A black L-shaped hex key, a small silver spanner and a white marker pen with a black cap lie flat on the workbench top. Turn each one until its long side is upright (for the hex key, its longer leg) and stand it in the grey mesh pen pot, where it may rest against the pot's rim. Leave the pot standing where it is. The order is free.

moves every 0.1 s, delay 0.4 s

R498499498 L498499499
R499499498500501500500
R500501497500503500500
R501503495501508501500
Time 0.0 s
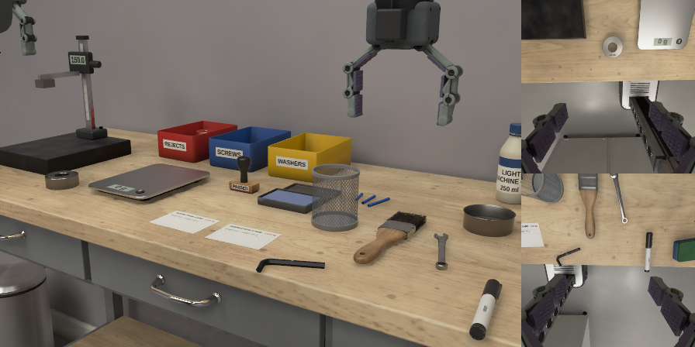C515 R543528432500600500582500443106e510446361 L377512540500600500582500443106e315416503

R502507493502514502500
R503512491502520504500
R503518490502526506500e495546487
R500525490502531508500e494554491
R495531493501535510500 L499500499
R489536497500538512500
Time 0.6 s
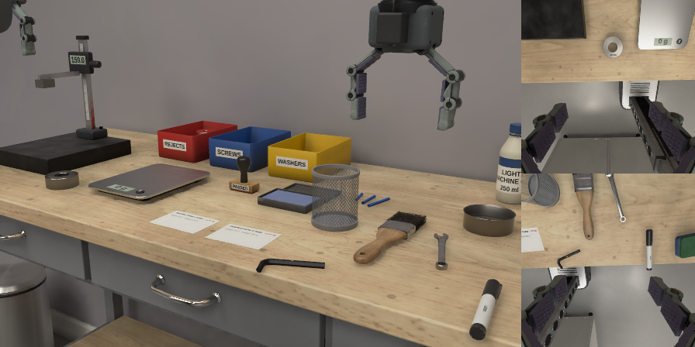C515 R544529431499600501577502436106e510449360 L377512540500600500582500443106e315416503

R482540502498539514500
R475542508496538516500
R468542515495536517500
R463540521494532517500
R461536525493528517500
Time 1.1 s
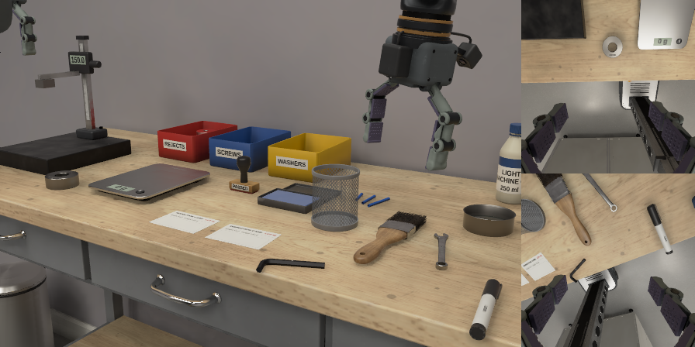C515 R544540428488599506542511410106e508470356 L377512540500600500582500443106e315416503

R461529526493524516500
R464523525493519514500
R470516521494514510500
R478510515495509507500
R486505508
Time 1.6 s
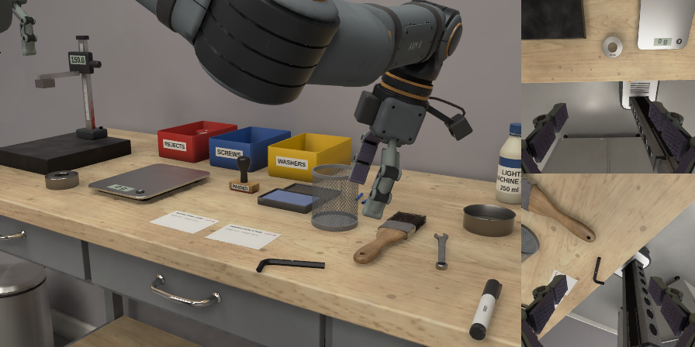C515 R532556435469595509496508400106e500498364 L377512540500600500582500443106e316416503

R493501503499502502500
R497500500
hold
hold
hold
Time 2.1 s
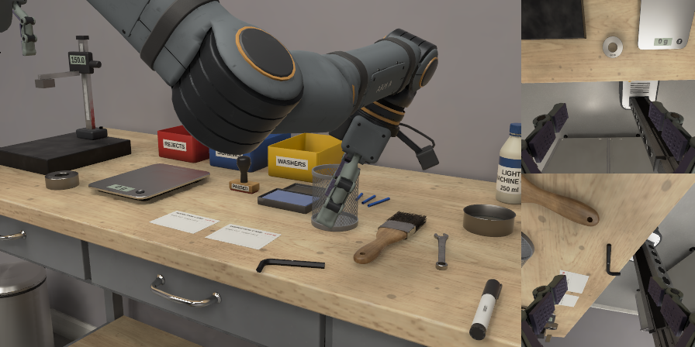C515 R523561442459591509479500402106e494510374 L377512540500600500582500443106e316416503

hold
R499498499
hold
R499498498
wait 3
R495507500500500500460
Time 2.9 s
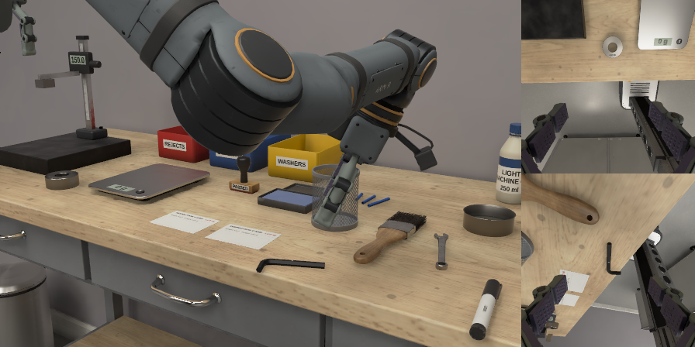C515 R522561442459591509479500402106e494510374 L377512540500600500582500443106e316416503

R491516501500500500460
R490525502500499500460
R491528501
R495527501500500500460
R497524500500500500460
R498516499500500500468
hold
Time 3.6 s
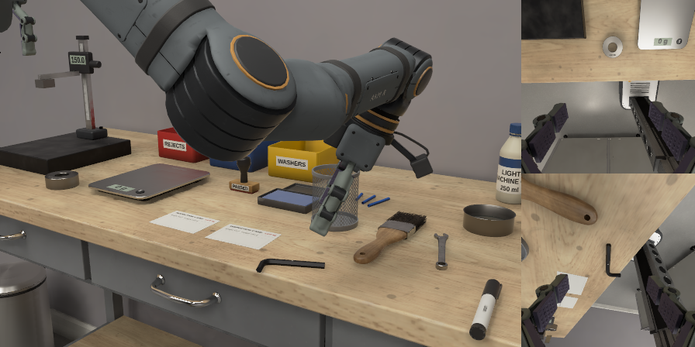C515 R520565442458590509479500402098e492512375 L377512540500600500582500443106e316416503

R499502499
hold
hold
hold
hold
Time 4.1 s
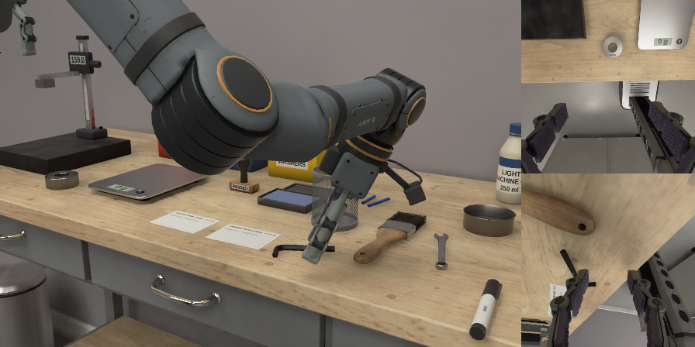C515 R519573443458590508480499402050e489515377 L377512540500600500582500443106e316416503

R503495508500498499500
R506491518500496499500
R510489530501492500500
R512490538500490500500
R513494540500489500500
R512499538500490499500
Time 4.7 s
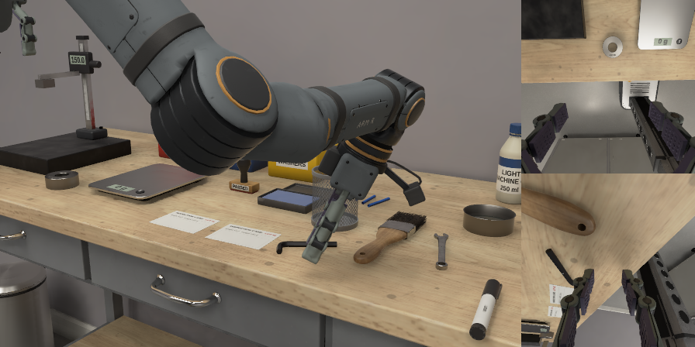C515 R519573443458590508480500402040e489515378 L377512540500600500582500443106e316416503

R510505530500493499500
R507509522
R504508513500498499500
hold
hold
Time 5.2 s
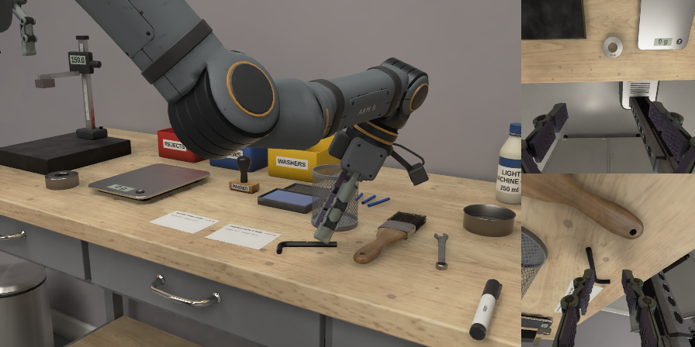C515 R524571456457590504491500400040e490516397 L377512540500600500582500443106e316416503

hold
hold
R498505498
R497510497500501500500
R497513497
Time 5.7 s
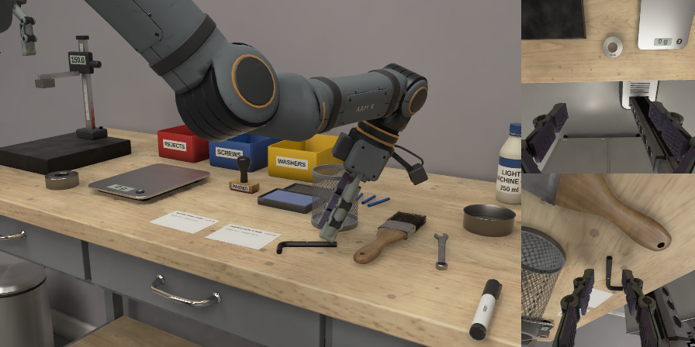C515 R526574462457590502495500400040e490515406 L377512540500600500582500443106e315416503

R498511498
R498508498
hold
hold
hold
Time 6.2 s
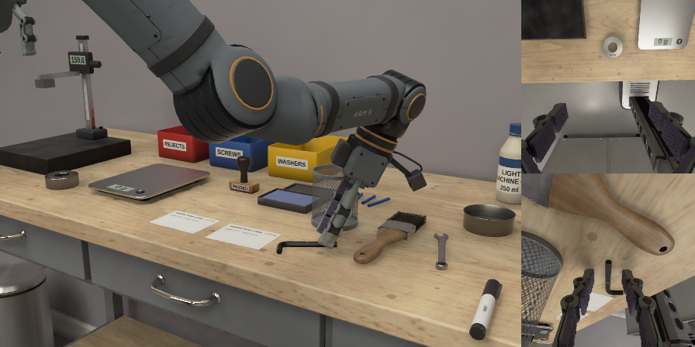C515 R526576462458591502495500400040e490515406 L377512540500600500582500443106e315416503

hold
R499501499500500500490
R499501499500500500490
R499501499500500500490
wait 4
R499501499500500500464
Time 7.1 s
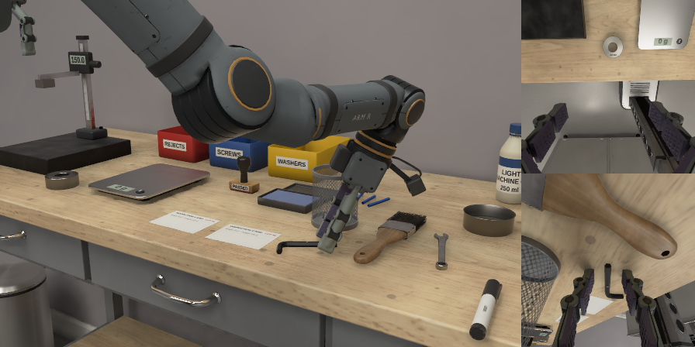C515 R526578462458591502495500400040e489516406 L377512540500600500582500443106e316416503

hold
hold
hold
hold
hold
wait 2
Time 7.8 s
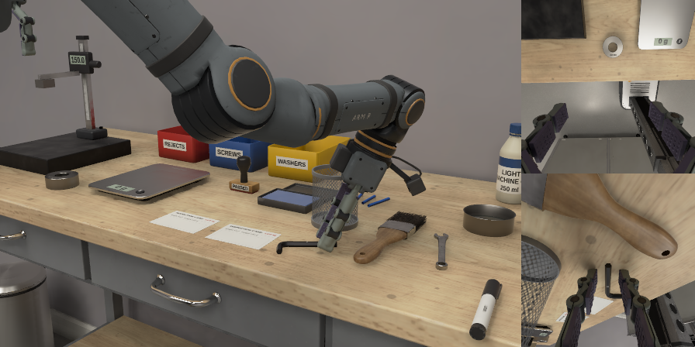C515 R526578462458591502495500400031e489516407 L377512540500600500582500443106e316416503

hold
hold
hold
hold
hold
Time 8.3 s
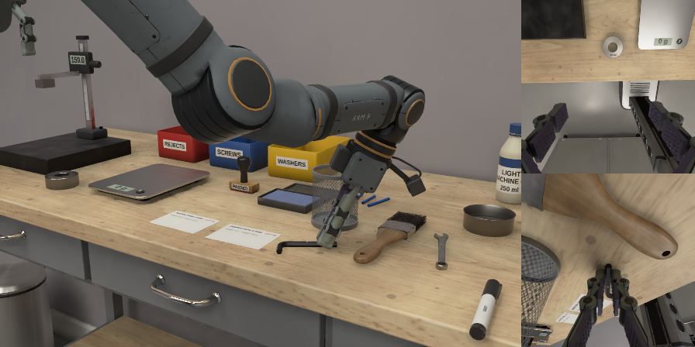C515 R525578462458591502495500400008e489516406 L377512540500600500582500443106e316416503

R499489500501499498500
R500476502501498496500
R501461505503495490500
R501452507505493485500
R501449510506491481500
R501449512507490479500
R503451515507490478500
R504454517507489478500
R505457518507489478500
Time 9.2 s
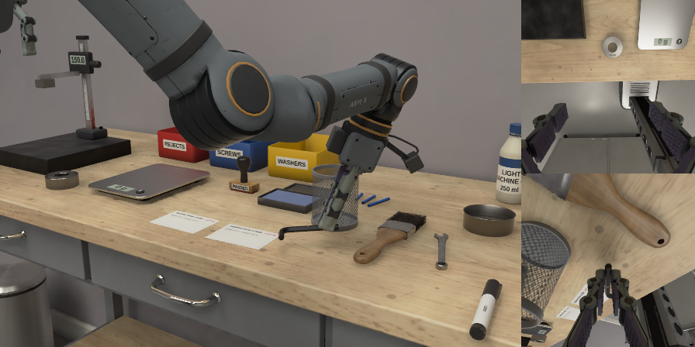C515 R526569463466594503498503400008e488517403 L377512540500600500582500443106e315416503

R506460519507489477500 L499499499
R507463520507490477500
R506466520507490477500
R506470520507490477500
R506473520507490477500
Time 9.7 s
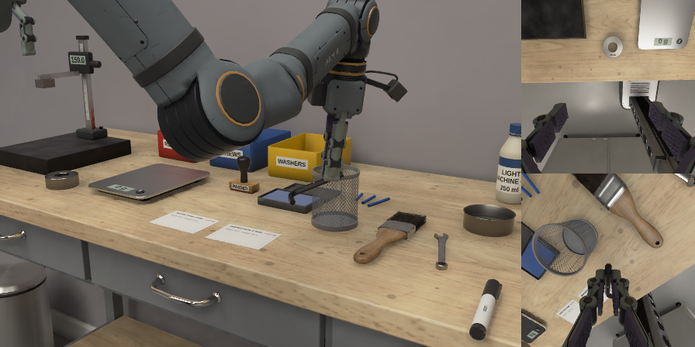C515 R527551469493599509514510401008e486519401 L377512540500600500582500443106e316416503

R506477520507490477500
R506481519507489477500
R505485518507489477500
R504489517507489477500
R503493516507490476500
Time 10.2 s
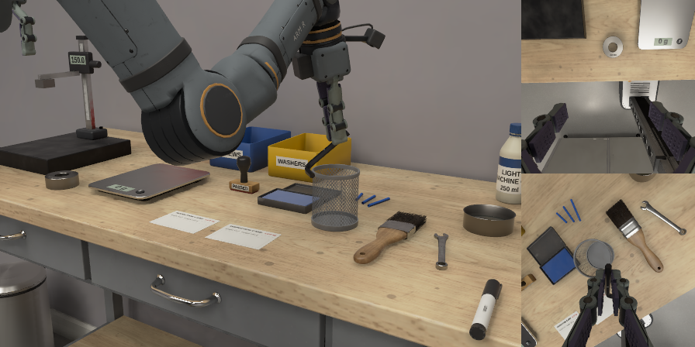C515 R530539477522596519531511406008e480522405 L377512540500600500582500443106e315416503

R502497515508490476500
R501502513508490476500
R500505511507490478500
R500505506505493484500
R499503503
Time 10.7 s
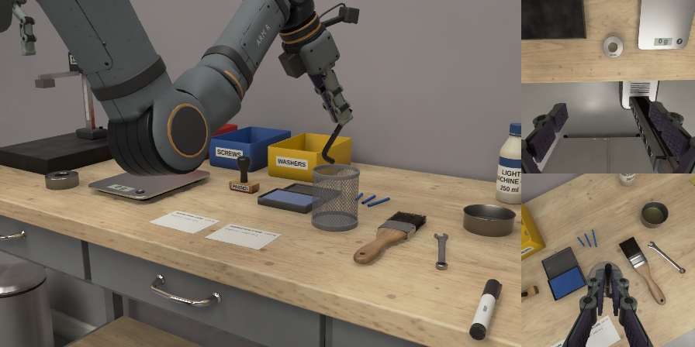C515 R532533485545583531547507412008e470526407 L377512540500600500582500443106e315416503

R499501500502498496500
hold
hold
hold
R500516499
